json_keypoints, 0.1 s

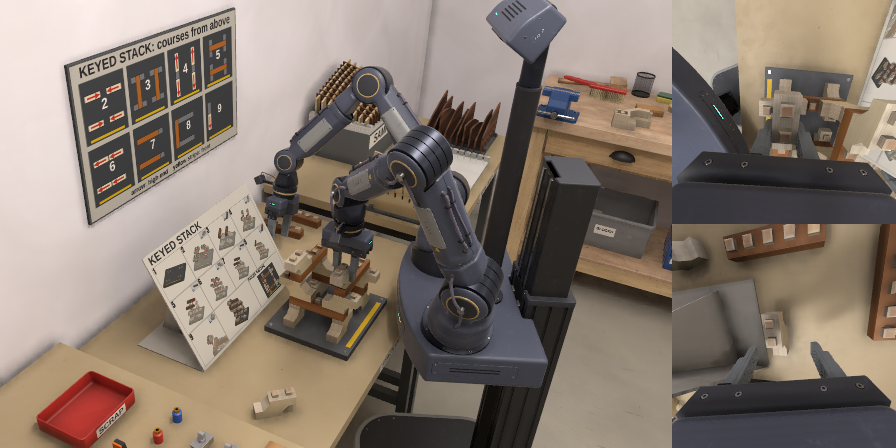R 504 -298 83, 11 22 -97, -42 -88 -24, 75. L 316 21 191, -1 0 -100, 91 -41 -1, 29. Base. Camera 370 1317 1105, -2 -86 -52, -100 -2 6
{"right": {"points": [491.5, -323.8, 199.8, 523.8, -256.0, 95.0, 484.4, -339.1, 71.9]}, "left": {"points": [317.2, 21.4, 310.9, 338.8, 11.3, 190.7, 294.1, 31.6, 191.0]}, "base": [0.0, 0.0, 0.000]}

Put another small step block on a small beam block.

{"left": {"points": [316.7, 21.2, 308.3, 325.1, 17.2, 188.2, 306.8, 25.4, 188.3]}, "base": [0.0, -0.1, 0.001]}
